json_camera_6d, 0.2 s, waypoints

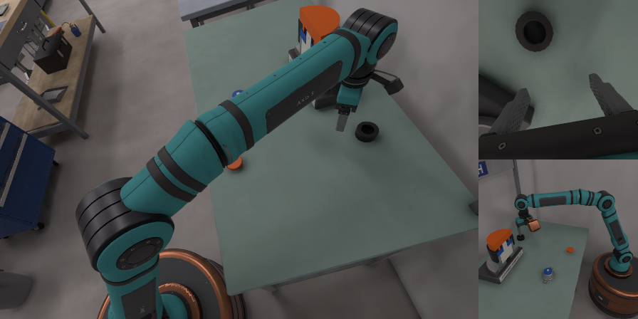R 288 -125 647, 19 50 84, -40 82 -40, 83. Base. Camera 635, -19 -50 -84
{"arm": {"position": [0.288, -0.125, 0.647], "rotation": [0.897, 0.262, -0.356, -0.400, 0.823, -0.402], "gripper": 0.083}, "base": [0.000, 0.000, 0.000]}

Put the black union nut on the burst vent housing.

{"arm": {"position": [0.323, -0.119, 0.644], "rotation": [0.959, 0.088, -0.269, -0.209, 0.860, -0.464], "gripper": 0.083}, "base": [0.001, 0.000, 0.000]}
